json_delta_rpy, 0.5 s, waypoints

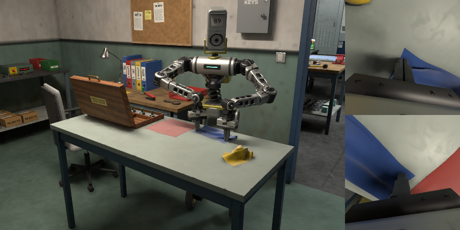R 389 -8 14, 0 0 -100, 57 -82 0, 0. L 479 200 14, 0 0 -100, -20 -98 0, 2. Base. Camera 2089 550 680, -88 -37 -30, -39 92 -1

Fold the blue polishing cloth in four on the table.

{"right": {"position": {"x": -0.5, "y": -4.0, "z": -1.0}, "rotation": {"roll": 0.0, "pitch": 0.0, "yaw": -1.0}}, "left": {"position": {"x": -0.2, "y": 0.4, "z": -4.0}, "rotation": {"roll": 0.1, "pitch": 0.1, "yaw": 0.0}, "grip": 0.04}}
